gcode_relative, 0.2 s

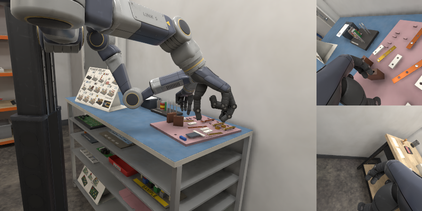R 493 -241 256, 1 0 -100, 100 0 1, 49, tips 15 14 125, 24 79 126, 6 78 125, -10 40 66, -21 40 60. L 497 293 122, 1 2 -100, 23 -97 -2, 50, tips 15 -14 124, 23 -79 126, 6 -79 125, -10 -40 66, -21 -40 59. Base. Camera 344 -817 428, 1 97 -25, 100 0 4

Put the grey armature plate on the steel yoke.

T1 G91 G1 X0.0 Y0.0 Z0.0 A0.0 B0.0 C0.0 S49.2
T2 G91 G1 X10.4 Y-37.6 Z-5.9 A-0.7 B-0.1 C7.3 S49.9
